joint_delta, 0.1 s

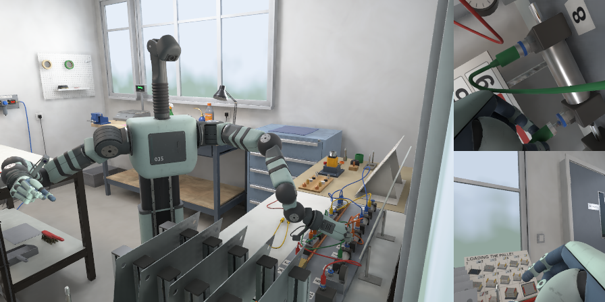R joints 148 125 59 121 38 -10 -54, 447 -389 318, 56 72 -41, 81 -38 46, 17, tips 12 19 105, 13 60 105, 5 37 62, -8 34 55. L joints 93 28 45 59 61 47 -65, 613 480 94, -13 89 -43, -99 -14 0, 3, tips 12 -29 105, 13 -51 106, 6 -37 54, -8 -36 48. Torso joints 789. Base. Camera 1324 -255 632, -89 38 -25, 39 92 -1

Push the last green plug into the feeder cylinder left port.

R500500500500500500500499t500500500i499500500m500500500r500500500 L496498499495496499500498t501493498i501508498m500500500r500500500 B500500500
